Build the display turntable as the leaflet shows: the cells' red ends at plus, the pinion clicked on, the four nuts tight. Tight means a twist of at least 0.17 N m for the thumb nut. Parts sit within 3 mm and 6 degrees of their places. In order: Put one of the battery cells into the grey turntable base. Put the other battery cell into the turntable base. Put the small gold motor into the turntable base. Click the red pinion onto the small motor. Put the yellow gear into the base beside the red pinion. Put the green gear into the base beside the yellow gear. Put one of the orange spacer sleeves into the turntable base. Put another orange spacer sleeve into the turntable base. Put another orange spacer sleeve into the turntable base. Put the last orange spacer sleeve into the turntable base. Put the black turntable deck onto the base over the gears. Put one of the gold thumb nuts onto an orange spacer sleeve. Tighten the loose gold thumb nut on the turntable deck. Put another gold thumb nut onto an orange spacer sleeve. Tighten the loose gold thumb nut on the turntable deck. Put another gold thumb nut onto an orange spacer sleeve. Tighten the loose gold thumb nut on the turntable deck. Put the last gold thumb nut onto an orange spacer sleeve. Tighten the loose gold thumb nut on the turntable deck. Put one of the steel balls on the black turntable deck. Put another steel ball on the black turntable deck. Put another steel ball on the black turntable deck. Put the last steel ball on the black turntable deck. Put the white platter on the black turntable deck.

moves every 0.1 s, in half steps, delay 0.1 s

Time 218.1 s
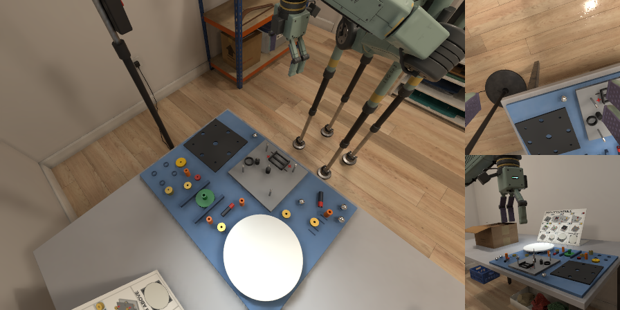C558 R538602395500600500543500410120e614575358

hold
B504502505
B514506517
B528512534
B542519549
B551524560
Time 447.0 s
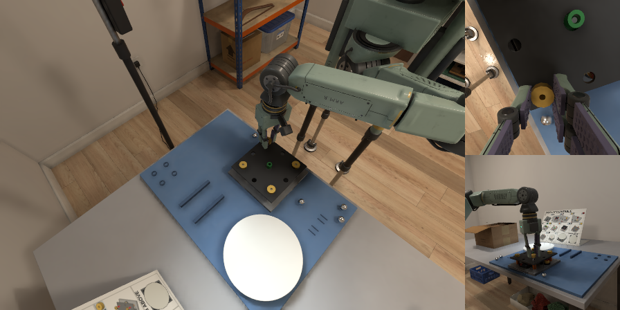C558 R527640351500600500407500463023e606575307

R500508500
R500512500
R499510502
R500506503
hold
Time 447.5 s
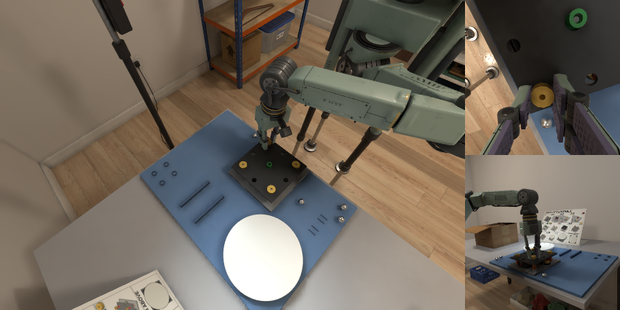C558 R527642351500600500407500463023e606576307

R500500500
hold
hold
R500506500
R500510500
R500510500
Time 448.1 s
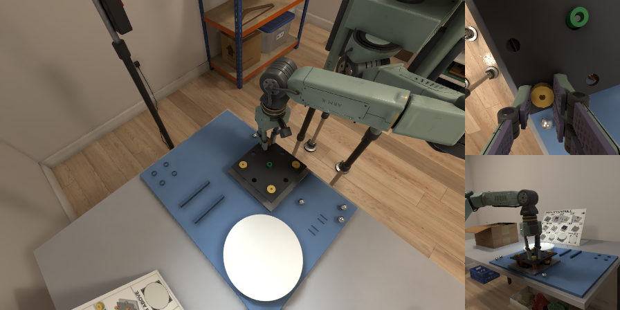C558 R527643351500600500407500463023e606576307

R499504502
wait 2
R500504503500544500500
R500504503500586500500
R500504503500608500500e489552481
R500504503500610500500
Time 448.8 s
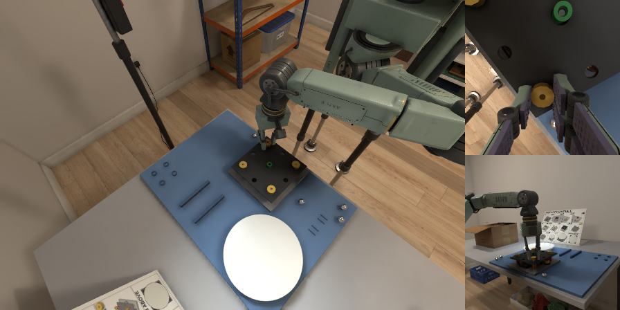C558 R527643351500600500400500500023e605582305

R499504504500612500500
R499504504501612498500
R499504504501614498500
R500504503503612500500e487554490
R500504503503612500500
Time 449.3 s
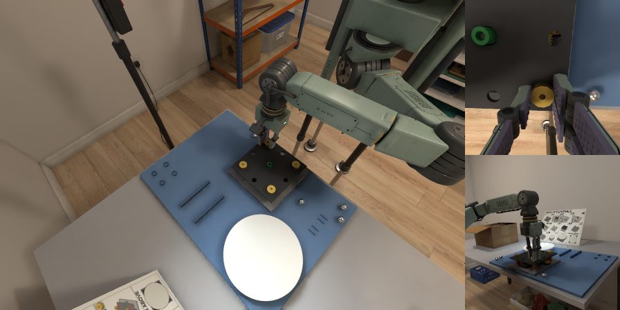C558 R527643351500600499444501583023e602593302

R500504503503612500500e497518498
R500504503500612500500e500502500
R500504503500612500500e498508499
R500504503501614498500e500500500
R500504503501612498500
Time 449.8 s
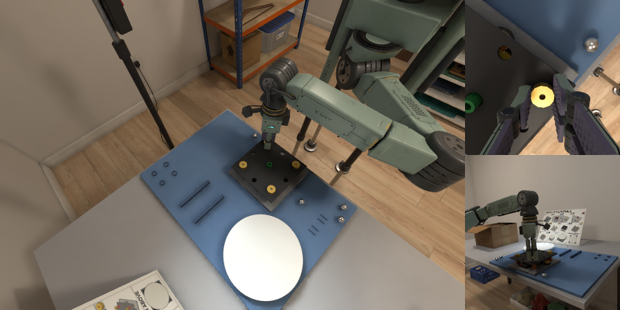C558 R527643351500600499537501593023e601596301

R500504503501612498500e500500500
R500504503501612498500e500498500
R500502503501610498500
R502502501501610498500e503498500
R502504501501612498500e503498500
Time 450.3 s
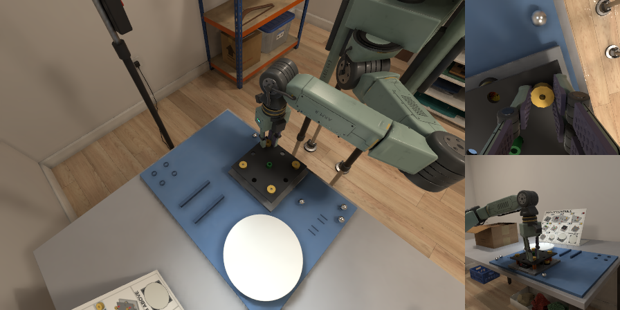C558 R527643351500600499598500522023e601596301

R502504501501614498500e500502500
R500504500501610498500e500500500
R502504501500612500500
R500502503500612500500e500500500
R500502503500612500500e499496502
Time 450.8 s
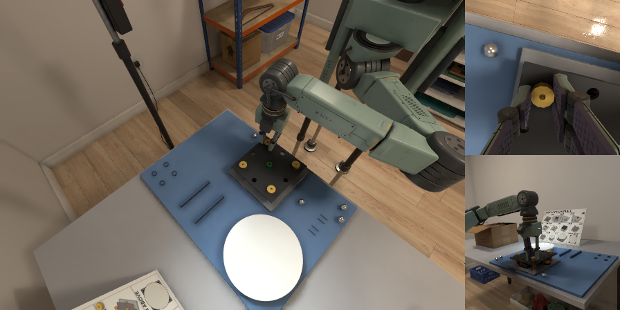C558 R527643351499600500572500431023e602596301

R500502503500610500500
R500502503500610500500e494506501
R500502503500612500500e496500502
R500502503500604500500
R500502503500568500500
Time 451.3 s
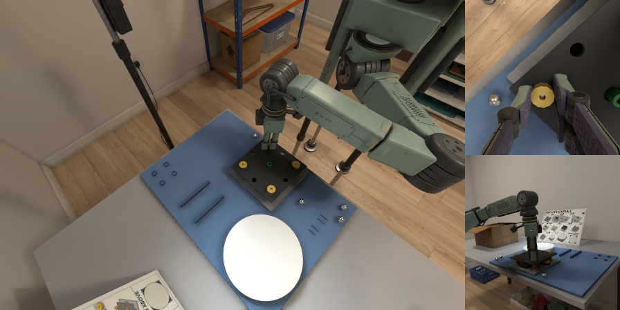C558 R527643351499600500483500401023e601598301

R500502503500528500500
hold
hold
R500502503500478500514
R500502503501452498508
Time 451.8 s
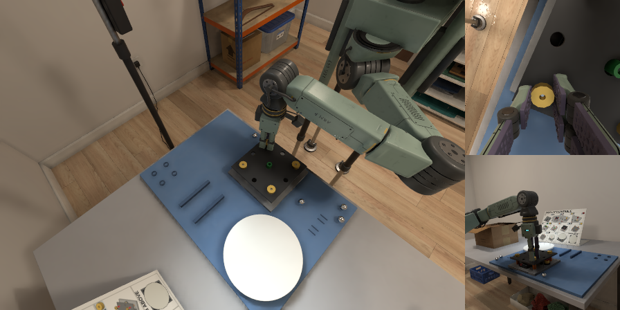C558 R527643351499600500464500407023e601598301

R500502503501422498500
R500502500500400500500e512458507
R500500500500390500500
R500500500500388500500
R500500500500388500500
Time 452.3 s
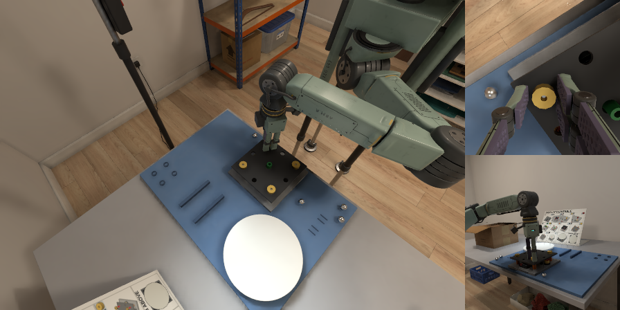C558 R527644351500600500539500408031e603589303

R500500500500386500500
R500498500500388500500
R500500500500386500500
R500500500502390501500e506486505
R498500499500390503500e505492504
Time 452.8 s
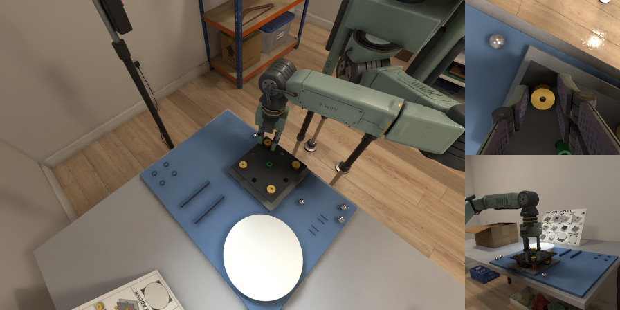C558 R527644351500600500599500483031e605579305

R500500497500386500500e501506498
R500500497500388500500e500496503
R498500499500390500500e497508498
R500500500500388500500e500498500
R500500503500386500500e498510496
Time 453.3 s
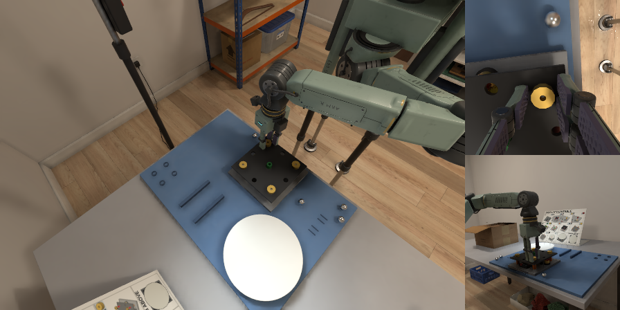C558 R527644351500600500568500573031e605579305

R502500501500388500500e502496501
R500500500500386500500e500500500
R500500500500388500500e502494501
R500500500500390500500e498506499
R501500498500390500500e500502500
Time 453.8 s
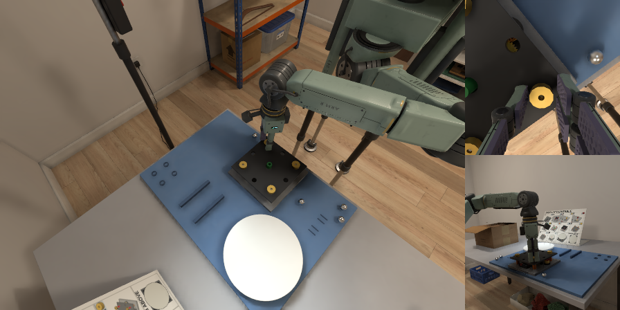C558 R527644351500600500476500597031e605579305

R500500500500388500500e500506497
R500498500500388500500e500500500
R500500500500388500500e502492504
R500500500500390500500e502498501
R500500500500390500500e500498500
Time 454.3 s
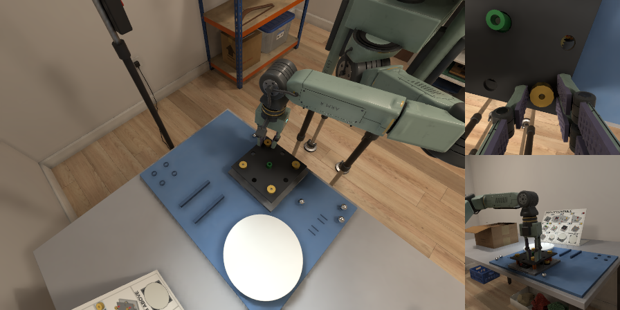C558 R527644351500600500405500533031e605579306

R500500500500390500500e497506498
R500500500500386500500
R500500500500396500500e504472511
R500498500500434500500
R500498500500474500500
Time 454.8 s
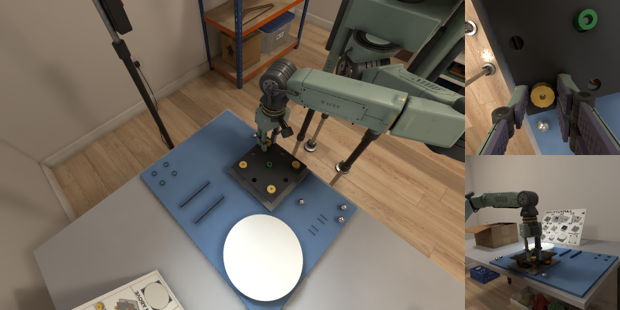C558 R527644351500600500418500443031e606575307

R500500500
hold
R500500500500502500484
R500500500500506500500
R500502500500518500500
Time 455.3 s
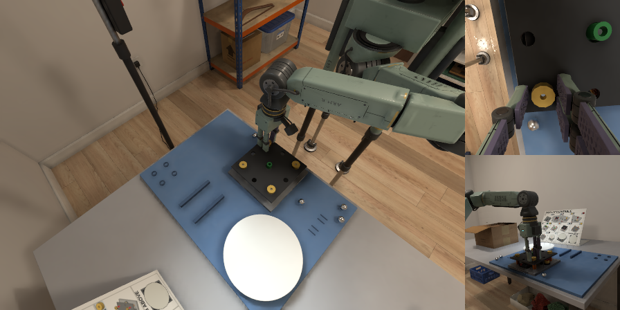C558 R527644351500600500421500439028e606575307

R499502502500554500500
R499500502501590498500
R499500502501610498500e489552481
R499500502502616501491
R500500503502618501500
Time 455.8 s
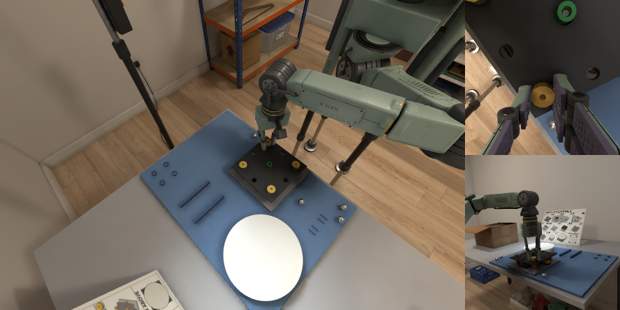C558 R527644351500600500400500499023e604585304

R500500503500616500500
R500500503500618500500
R500500503502618501500e487552490
R500500503503618500500
R498500503501614498500e492514497
